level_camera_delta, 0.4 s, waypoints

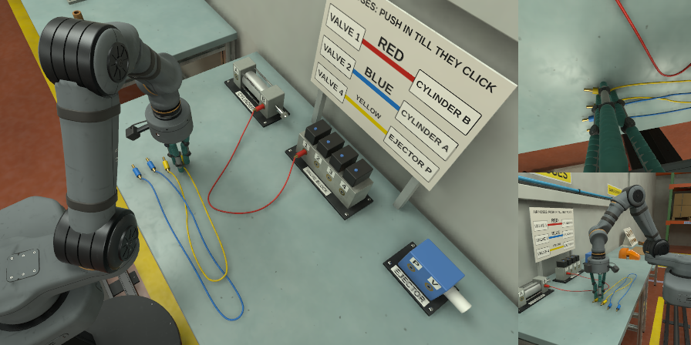R -185 771 554, 0 100 0, 92 0 -40, 18. Base. Camera 787, 3 83 56, 100 -3 0

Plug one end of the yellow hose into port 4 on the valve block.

R500500500501500499491 B500500500
